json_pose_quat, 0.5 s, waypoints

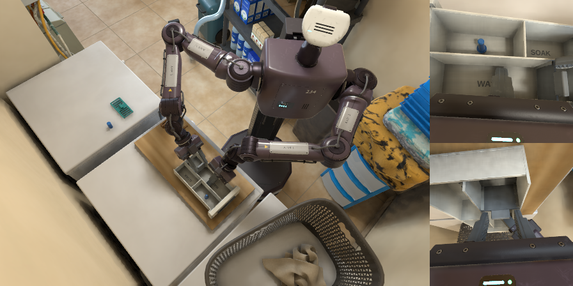R 340 -355 92, 47 52 -71, -74 67 0, 44. L 399 -308 41, 35 -49 -80, -71 -69 11, 0. Base. Camera 755 -295 1149, -44 0 -90, -7 100 3
{"right": {"position": [0.340, -0.355, 0.092], "rotation": [0.348, -0.376, 0.845, 0.155], "gripper": 0.044}, "left": {"position": [0.399, -0.308, 0.041], "rotation": [0.170, 0.879, -0.353, 0.270], "gripper": 0.000}, "base": [0.000, 0.000, 0.000]}

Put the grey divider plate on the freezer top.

{"right": {"position": [0.342, -0.356, 0.091], "rotation": [0.347, -0.375, 0.845, 0.156], "gripper": 0.004}, "left": {"position": [0.400, -0.308, 0.032], "rotation": [0.168, 0.881, -0.354, 0.264]}}
